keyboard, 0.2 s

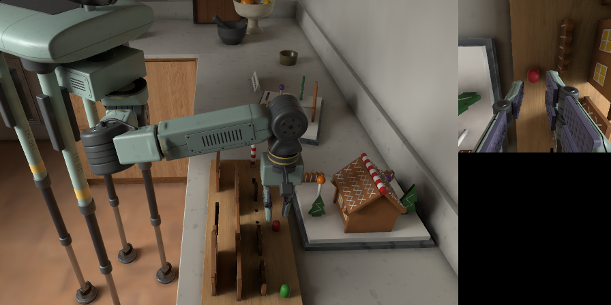R 110 600 606, 0 100 1, -100 0 -1, 26. Base. Camera 682, 0 59 81, 100 0 0

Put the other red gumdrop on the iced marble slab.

> f4 s4
